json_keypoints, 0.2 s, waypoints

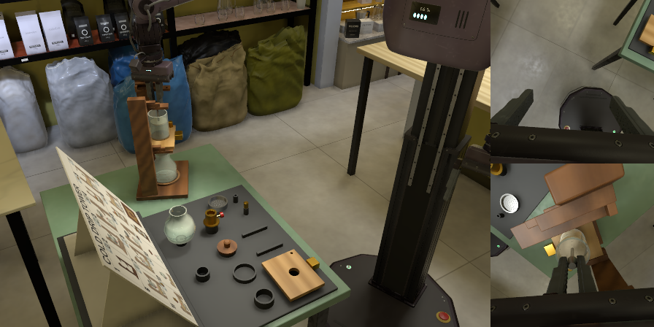R 387 -673 283, 0 1 -100, 47 -88 -1, 13. L 255 198 255, 34 -1 -94, 0 -100 1, 110. Base. Camera 1144 289 866, -64 -53 -56, -63 77 0
{"right": {"points": [386.2, -674.6, 403.2, 379.2, -658.7, 283.4, 394.4, -687.6, 283.1]}, "left": {"points": [213.6, 198.6, 368.0, 254.3, 132.8, 255.6, 254.8, 262.8, 254.8]}, "base": [0.0, 0.0, 0.000]}

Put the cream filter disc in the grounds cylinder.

{"right": {"points": [388.6, -672.1, 393.2, 381.7, -659.3, 273.3, 395.0, -684.5, 273.2]}, "left": {"points": [214.8, 199.0, 368.5, 254.1, 133.1, 255.6, 254.6, 263.1, 254.8]}, "base": [0.2, -0.1, 0.000]}
